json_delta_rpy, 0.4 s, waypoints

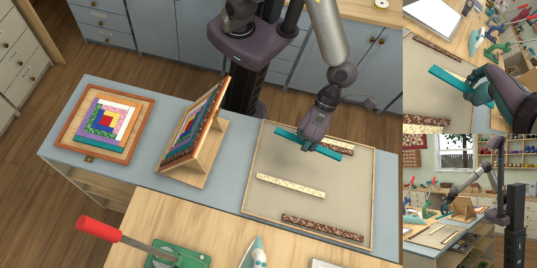R 292 497 1060, -2 0 -100, 96 28 -2, 17, tips 15 31 124, 24 62 125, 6 63 125, -10 42 56, -22 42 51. Base. Camera 819 525 1894, -33 -31 -89, -70 72 1

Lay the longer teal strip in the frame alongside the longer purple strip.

{"arm": {"position": {"x": 74.9, "y": -111.2, "z": 115.5}, "rotation": {"roll": -1.1, "pitch": 1.7, "yaw": -20.8}, "grip": 0.03, "thumb": {"thumb_x": 1.1, "thumb_y": 13.1, "thumb_z": -3.0}, "index": {"index_x": -1.0, "index_y": -5.9, "index_z": -1.5}, "middle": {"middle_x": -0.5, "middle_y": -5.6, "middle_z": -2.0}, "ring": {"ring_x": -0.1, "ring_y": 0.2, "ring_z": -0.1}, "little": {"little_x": 0.3, "little_y": 0.0, "little_z": -0.1}}, "base": {"forward": 0.0, "left": 0.2, "turn_left": 0.0}}
